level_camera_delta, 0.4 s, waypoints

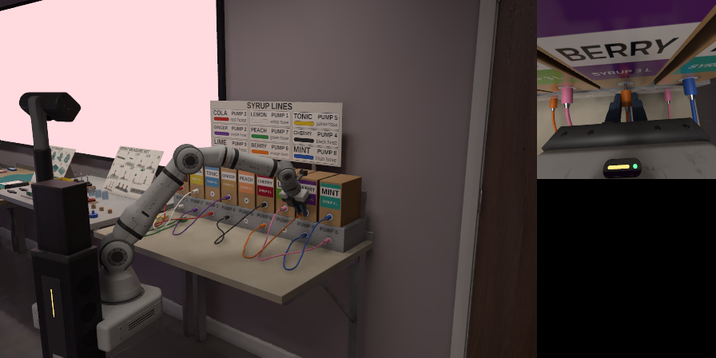R 136 498 1774, 33 84 43, 79 0 -61, 17. Base. Camera 639, 0 20 98, 100 0 0

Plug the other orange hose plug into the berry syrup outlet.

R509501511501500500483 B500500500
